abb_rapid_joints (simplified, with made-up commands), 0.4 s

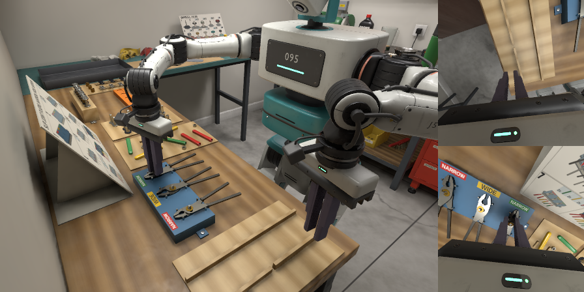R joints 90 21 -92 73 91 -89 34, 547 -107 55, 0 0 -100, 32 -95 0, 16. L joints 96 69 -88 114 95 -97 -143, 402 328 113, 0 0 -100, -13 -99 0, 15. Torso joints 357. Base. Camera 763 508 521, -50 -69 -53, -81 58 1
T_ROB_R: MoveAbsJ [90.0,20.7,-91.5,72.8,90.6,-88.6,33.7], v10, fine, tool0;
T_ROB_R: g_MoveTo 16.3;
T_ROB_L: MoveAbsJ [96.5,69.2,-88.1,113.9,95.4,-96.5,-142.6], v10, fine, tool0;
T_ROB_L: g_MoveTo 15.2;
Set_torso [357.3];
Set_base [0.0,0.0,0.0];

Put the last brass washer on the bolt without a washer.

T_ROB_R: MoveAbsJ [89.8,20.7,-91.6,72.8,90.4,-88.4,33.6], v10, fine, tool0;
T_ROB_R: g_MoveTo 14.3;
